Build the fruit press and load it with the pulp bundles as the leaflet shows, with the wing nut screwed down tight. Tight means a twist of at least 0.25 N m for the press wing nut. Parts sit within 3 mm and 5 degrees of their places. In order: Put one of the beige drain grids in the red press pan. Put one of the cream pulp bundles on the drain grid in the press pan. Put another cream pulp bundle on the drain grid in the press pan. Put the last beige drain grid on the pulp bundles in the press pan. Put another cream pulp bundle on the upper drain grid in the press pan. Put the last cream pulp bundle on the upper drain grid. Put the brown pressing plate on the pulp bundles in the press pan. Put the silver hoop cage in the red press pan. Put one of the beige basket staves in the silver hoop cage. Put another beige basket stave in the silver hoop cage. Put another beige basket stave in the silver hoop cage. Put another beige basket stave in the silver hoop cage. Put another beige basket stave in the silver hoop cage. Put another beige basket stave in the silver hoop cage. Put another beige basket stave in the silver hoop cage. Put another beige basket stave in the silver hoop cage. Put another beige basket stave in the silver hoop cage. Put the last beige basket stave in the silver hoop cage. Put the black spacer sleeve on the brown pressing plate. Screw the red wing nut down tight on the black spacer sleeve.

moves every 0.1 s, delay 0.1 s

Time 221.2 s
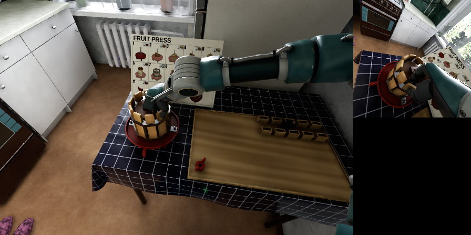C550 R485605342498600502431498572005t514535624i524555625m506556625r490543556l478542551e579532302

R499498499t500499500i500501500m499501500
R499497499t500499500i500502500m500502500
R499495499t500499500i500503500m500503500
R500484499t500495500i500507500m500507500r500499501l500499501
R503475499500502500500t501490500i500512500m500512500r500498504e503484492
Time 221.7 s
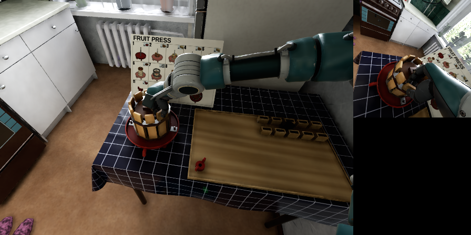C550 R485603342498600502431498572011t513532624i524558625m505559626r490543556l478542551e579532301

R518476501499510499500t501485500i500516500m501515500r500499503l501498505
R534485502499519499500t501483500i500518500m501517500r500499507l501499503
R549500504499527499500t501489500l501499506
R557512506499531499500r500499505e527504483
R559518506499532499500r500500502l500499504e525507484
